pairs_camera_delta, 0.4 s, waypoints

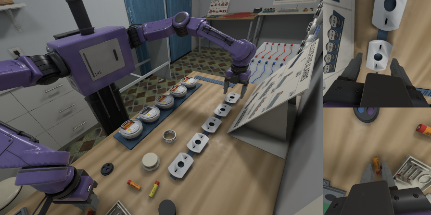R -211 282 423, 12 77 62, 99 -7 -10, 24. L 363 -72 727, 13 77 62, -75 -33 57, 70. Base. Camera 485, -13 -77 -62

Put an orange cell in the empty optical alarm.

R: position x=+1 y=+12 z=+8 rotation rx=-0.1 ry=-0.3 rz=-0.3 | L: position x=+0 y=+0 z=+0 | base forward=+0 left=+0 turn_left=+0.0
